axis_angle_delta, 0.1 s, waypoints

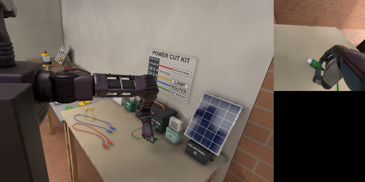R 222 -558 54, -1 -37 -93, -96 27 -10, 4, tips 13 27 90, 16 49 92, 5 38 53, -9 36 47, -18 35 43. Base. Camera -455 -296 639, 91 -19 -37, -18 -98 8

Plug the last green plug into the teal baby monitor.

position: 0.8 -3.2 -0.7; rotation: 0.12 0.09 0.99 26.2; gripper: 0.0; thumb: 0.5 2.3 -1.4; index: 0.4 -2.2 -1.6; middle: 0.0 -0.1 0.0; ring: 0.0 0.0 0.0; little: 0.0 0.0 0.0
base: 0.0 0.0 0.0
